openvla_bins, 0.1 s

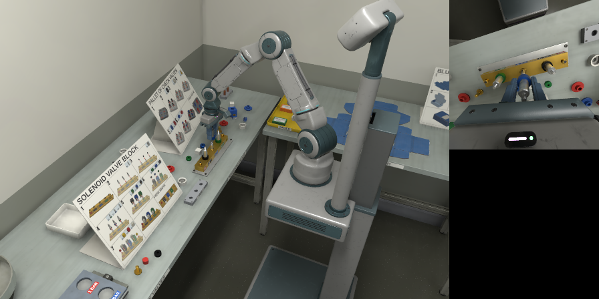R -57 -65 1800, -1 80 60, -56 49 -67, 29. Base. Camera 1148, 1 -80 -60

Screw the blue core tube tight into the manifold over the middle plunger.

127 132 131 128 128 128 39 128 128 128
